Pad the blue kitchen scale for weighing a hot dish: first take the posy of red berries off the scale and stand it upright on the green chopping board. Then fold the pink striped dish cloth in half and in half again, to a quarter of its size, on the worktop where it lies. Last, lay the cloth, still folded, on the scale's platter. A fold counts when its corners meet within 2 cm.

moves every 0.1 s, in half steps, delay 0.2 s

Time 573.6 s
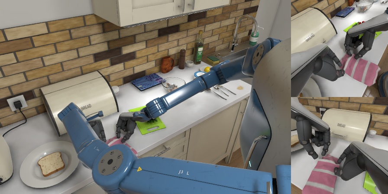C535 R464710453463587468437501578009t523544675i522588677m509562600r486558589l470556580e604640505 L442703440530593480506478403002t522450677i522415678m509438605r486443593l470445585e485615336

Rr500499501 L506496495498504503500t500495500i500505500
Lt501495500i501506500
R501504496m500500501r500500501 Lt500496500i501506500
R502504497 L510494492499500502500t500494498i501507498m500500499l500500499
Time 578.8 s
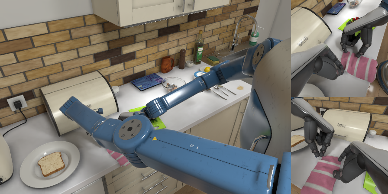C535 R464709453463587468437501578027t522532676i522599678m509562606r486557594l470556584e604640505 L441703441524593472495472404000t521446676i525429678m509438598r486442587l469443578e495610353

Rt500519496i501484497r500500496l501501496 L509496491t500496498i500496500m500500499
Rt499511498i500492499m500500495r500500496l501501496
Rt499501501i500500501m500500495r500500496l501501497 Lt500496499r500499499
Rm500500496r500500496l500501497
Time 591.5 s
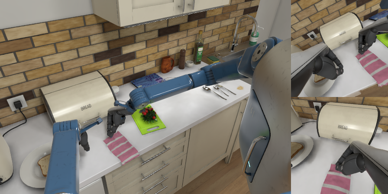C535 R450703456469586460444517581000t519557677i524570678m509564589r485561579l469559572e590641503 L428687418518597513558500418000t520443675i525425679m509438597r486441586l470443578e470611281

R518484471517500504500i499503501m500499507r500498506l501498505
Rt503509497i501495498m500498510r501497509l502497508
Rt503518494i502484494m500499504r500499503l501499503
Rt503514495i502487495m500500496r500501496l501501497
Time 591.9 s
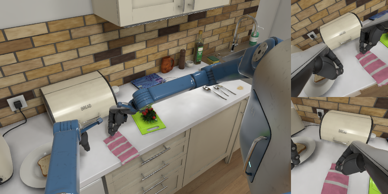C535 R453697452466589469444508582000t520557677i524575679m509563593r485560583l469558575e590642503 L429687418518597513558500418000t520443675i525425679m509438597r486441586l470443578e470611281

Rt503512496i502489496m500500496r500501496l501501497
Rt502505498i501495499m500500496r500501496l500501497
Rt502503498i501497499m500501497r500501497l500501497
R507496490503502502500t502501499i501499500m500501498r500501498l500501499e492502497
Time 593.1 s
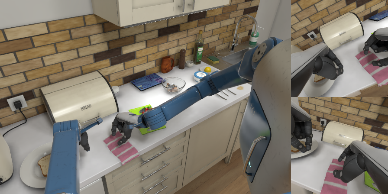C535 R462697439456590496447478582024t521534676i521598678m509562604r486557592l469555582e590651495 L428687418518597513558500418000t520442675i525425679m509438597r486441586l470443578e470611281

R547502430541504512500l501500501
R547504430541504512500
R544506433540504513500e492556431
R541514438540502513500e512560423
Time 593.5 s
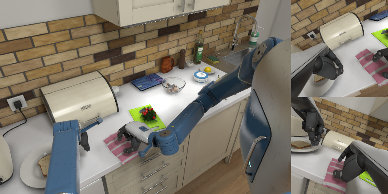C535 R471696428449583521452452573023t521535676i521598678m509561606r486557594l470556584e587661485 L428687418518597513558500418000t520442675i525425679m509438597r486441586l470443578e470611281

R534526448537502514500e531560421
R529544459531502515500e541554424
R521562471526502516500e548546431
R514574483521500512500e535534446
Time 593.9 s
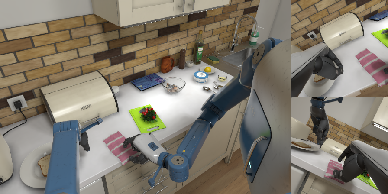C535 R478698418442570542459431559023t521535676i521599678m509561606r486557594l470555584e589673471 L428687418518597513558500418000t520442675i525425679m509438597r486441586l470443578e470611281

R509572491515500510500e517520465
R504556498511498508500
R501528498
hold
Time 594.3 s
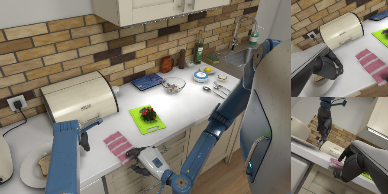C535 R480711415437559551466420550023t521535676i521599678m509561606r486557594l470555584e596680460 L428687418518597513558500418000t520442675i525425679m509438597r486441586l470443578e470611281

hold
R504498498
hold
hold
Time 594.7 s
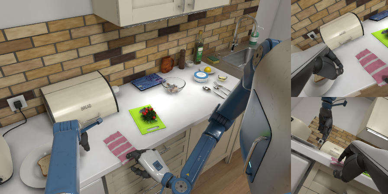C535 R480714415436557551466419548023t521535676i521599678m509561606r486557594l470555584e596680459 L428687418518597513558500418000t520442675i525425679m509438597r486441586l470443578e470611281

R494498508
R487498518
R483498525
R484500523
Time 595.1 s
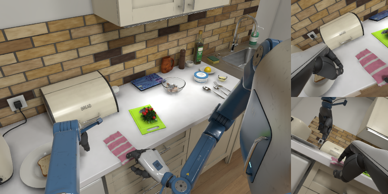C535 R479714416436558551466419548023t521535676i521599678m509561606r486557594l470555584e597680459 L428687418518597513558500418000t520442675i525425679m509438597r486441586l470443578e470611281

R487498522
R489494519498502499500
R492488511493502495500
R497482505492500494500
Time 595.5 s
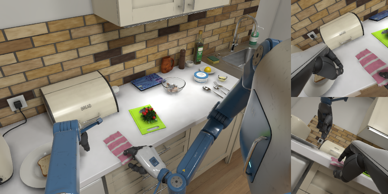C535 R476714421436558551466419548023t521535676i521599678m509561606r486557594l470555584e596679462 L428687418518597513558500418000t520442675i525425679m509438597r486441586l470443578e470611281

R499478502490500493500
R499478502490500493500
R499478502490500493500e492492511
R500480500492500494500
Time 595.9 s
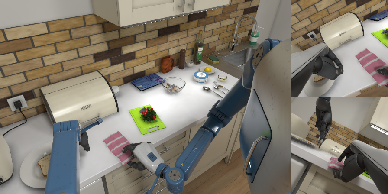C535 R475711423439563548463424553023t521535676i521599678m509561606r486557594l470555584e596678464 L428687418518597513558500418000t520442675i525425679m509438597r486441586l470443578e470611281

R500486500495500497500
Ri500499500
hold
hold
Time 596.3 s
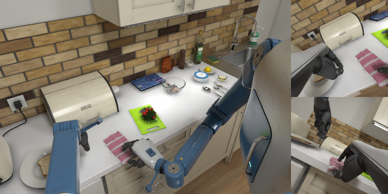C535 R474709423442568544460428557023t521535676i521598678m509561606r486557594l470555584e596676466 L428687418518597513558500418000t520442675i525425679m509438597r486441586l470443578e470611281

R501498498493500495500t500502501i500496500
R500500500487500491500t500506501i500494500
R499498502480500486500t500509500i500494500
R500500500477500484500t500506500i500494500
R500498500474500484500t500503499i500496499
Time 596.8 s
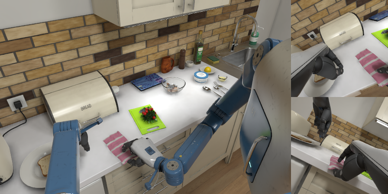C535 R474709423445573540457434561017t521539677i522594678m509561606r486557594l470555584e596676466 L428687418518597513558500418000t520442675i525425679m509438597r486441586l470443578e470611281

R500498500475500483500t501511497i502487497m500500497r500500497l500500498 Li500502499
R499496502475500483500t500500499i500499500m500501500r499500500l500500501
R499496502475500483500t501507498i501493498m500500498r500500499l500500499e489492512 Lt501498499
R499496502477500484500t501512497i502488496m500500495r500500496l501501496
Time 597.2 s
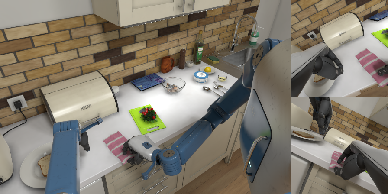C535 R475711423454585526450451571002t522549675i523583677m509562604r486557592l470556583e597675468 L428687418518597513558500418000t520442675i525425678m509438597r486441586l470443578e470611281

R498496503480500486500t501514496i502486495m500500495l501501496
R500500500485500490500t500508498i501491497m500500495r500500496l501501496
R500502500490500493500t500501500i500498500m500500496r500500496l501501497
Rt499496502i499503502m500500496r500501496l500501497
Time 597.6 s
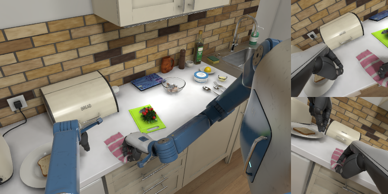C535 R474710423463592513446467577000t523556673i524577675m509562599r486557589l470556580e596674470 L428687418518597513558500418000t520443675i525425678m509438597r486441586l470443578e470611281

Rt499497501i499502501m500500496r500501496l500501497
Rt499498501i499502501m500501496l500501497
Rt499498501i499503502m500501498r499502498l500500499
Rt500498501i499504502m500500501r499502500l500500501
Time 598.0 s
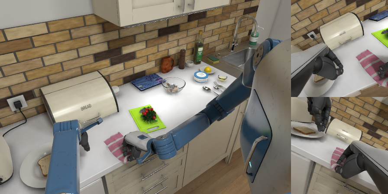C535 R474710423465593510445471578000t522553675i523578676m509562594r486558584l470558576e596673471 L428687418518597513558500418000t520443675i525425678m509438597r486441586l470443578e470611281

R504506498503500500500t500504499i500499500m500499504r500500502l500499503
R505504496506500502500t501509498i501493498m500500502r500500502l501499502
R506504495508500503500t501510497i501492497l501500500
R505504493508500506500t501508498i501492498m500500499r500501499
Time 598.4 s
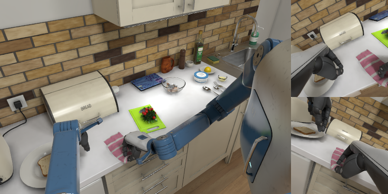C535 R474710423464593511445470578000t522554675i523578676m510562595r486559585l469557577e596673471 L428687418518597513558500418000t520443675i525425678m509438597r486441586l470443578e470611281

R505502493507500505500t501508497i502491497m500500499
R505500493507500505500t501510497i502490497m500500498r500501498l500500499
Rt501509497
R503498495
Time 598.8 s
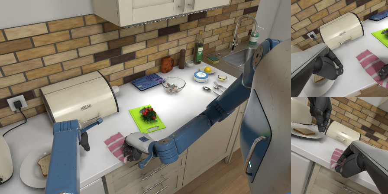C535 R475710423462591515446465576000t522556675i524577676m510563594r486559584l470558576e597674470 L428687418518598513558500418000t520443675i525425678m509438597r486441586l470443578e470611281

R502494497t501511497i502489496l501500499
R502490497t501512496i502488495m500500499r499500499
Rt501514495i502487495l500501499
R501494498t501515495i502486495m500501498r500501498l500501499
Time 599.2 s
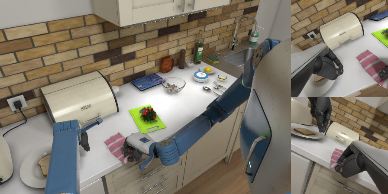C535 R475710422461591516447463576000t522555675i524577677m510563593r486560583l470558575e597674469 L428687418518597513558500418000t520443675i525425678m509438597r486441586l470443578e470611281

Ri502485494l500501499
Rt501516494i502484493m500500498l500500499
Rt501518494i502483493r500500498l500500499 Lt501497500
R501494498m500500498
R498480503495500497500r499501499l501501499
R494464508490500493500i503482493e479490512
R491454513487500491500e474486516
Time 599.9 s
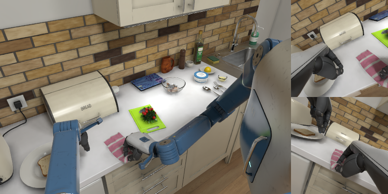C535 R475709422461591516447463576000t522556675i523577677m510563590r486560580l468559573e597674469 L428687418518597513558500418000t519442675i525425678m509438597r486441586l470443578e470611281

R489454516485500490500r500500499e474486516
R485456518484500489500t502518493e474486513
R482458526482500487500e471484517
R475462536475500483500
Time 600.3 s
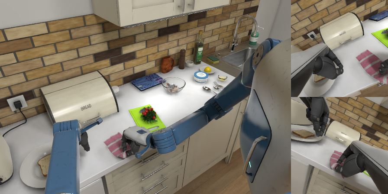C535 R473702424466594509445472579000t522556675i523577677m510564589r485561580l469560573e594672472 L428687418518597513558500418000t520442676i525425678m509438597r486441586l470443578e470611281

R468464546471500479500
R464472551469500478500
R466484552471500479500 Lt501498499
R467494550471500479500
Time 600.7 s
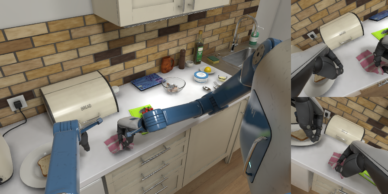C535 R469695431477597493443492582000t522556675i523577677m510564589r486561579l469560572e589668477 L428687418518598513558500418000t520442676i525425678m509438597r486441586l470443578e470611281

R468498549472502480500
R471504545477502484500
R474512540480500486500
R479514534484500489500
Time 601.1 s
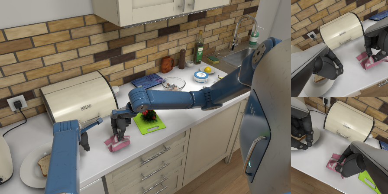C535 R462694440492596473443518580000t522556675i523577677m510564589r486561579l469560572e583665480 L428687418518598513558500418000t520442675i525425678m509438597r486441586l470443578e470611281

R483514527486500492500
R490506515492502497500
hold
hold
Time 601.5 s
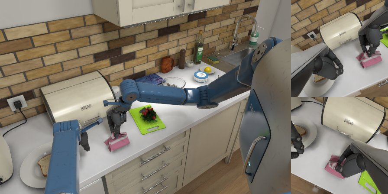C535 R458697447501592460446534577000t522556675i523577677m510564589r486561579l469560572e579663480 L428687418518598513558500418000t520442675i525425678m509438597r486441586l470443578e470611281

hold
hold
R501498498
hold
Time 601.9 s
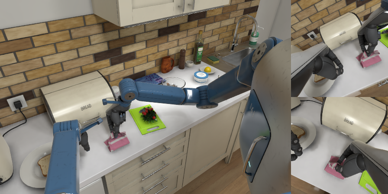C535 R457697447501591459446535577000t522556675i523577677m510564589r486561579l469560572e579663480 L428687418518597513558500418000t520442675i525425678m509438597r486441586l470443578e470611281

hold
hold
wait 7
R495506504495500497500
R489514509490500493500
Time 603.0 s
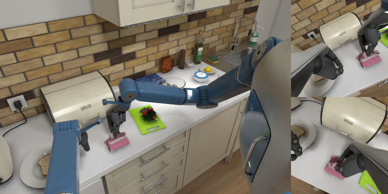C535 R457697447500591459446534577000t522556675i523577677m510564589r486561579l469560572e579663480 L428687418518597513558500418000t520442675i525425678m509438597r486441586l470443578e470611281

R485522514485500490500
R485522514485500490500
R487522515487500491500
R489518512487500491500
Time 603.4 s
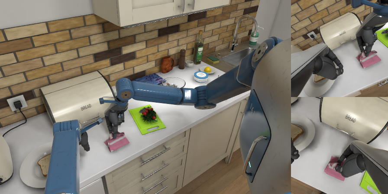C535 R455701449506588453448543574000t522556675i523577677m510564589r486561579l469560572e577663479 L428687418518598513558500418000t520442675i525425678m509438597r486441586l470443578e470611281

R493516510489500492500
R494512508490500493500
R498506503
hold
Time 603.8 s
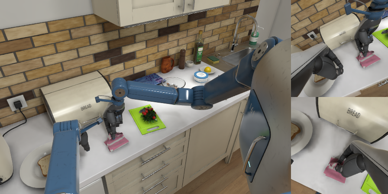C535 R453705451512582445451553569000t522556675i523576677m510564589r486561579l469560572e573663478 L428687418518598513558500418000t520442675i525425678m509438597r486441586l470443578e470611281

R502498497
hold
hold
hold
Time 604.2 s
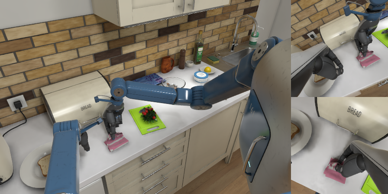C535 R452706452513582444452555568000t522556675i523576677m510564589r486561579l469560572e572663478 L428687418518597513558500418000t520442675i525425678m509438597r486441586l470443578e470611281

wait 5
R506496492e496496502
R509494487
R511494484
R511492484
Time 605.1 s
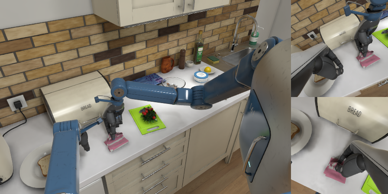C535 R453706451512582444452555569000t522556675i523576677m510564589r486561579l469560572e572662478 L428687418518597513558500418000t520442675i525425678m509438597r486441586l470443578e470611281

R511492484
R511492484
hold
hold
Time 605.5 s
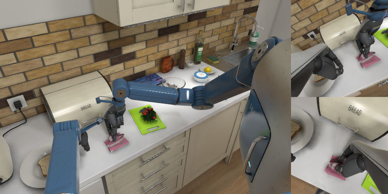C535 R455705448512582444452554569000t522556675i523576677m510564589r486561579l469560572e573663478 L428687418518597513558500418000t520442675i525425678m509438597r486441586l470443578e470611281

hold
hold
L518504498510500500500
L537514499520502499500e513534470
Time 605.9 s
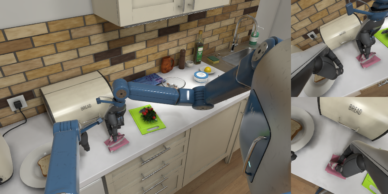C535 R455705448512582444452555569000t522556675i523576677m510564589r486561579l469560572e574663478 L428687418518597513558500418000t520442675i525425678m509438597r486441586l470443578e470611281

L559528500530504499500e523558453
L569532502537504499500e534574448
R502498497 L577538502541504497500e542586447
L575536504542504495500
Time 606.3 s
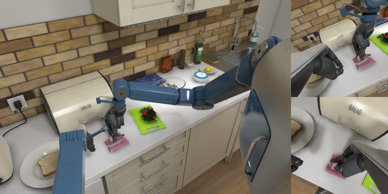C535 R455705448512582444452555569000t522556675i523576677m510564589r486561579l469560572e574663478 L436690420519595526556512418000t520442675i525425678m509438597r486441586l470443578e472616275

L567534508537504496500
L560532513528502498500
L551528521
L546526528507500497500
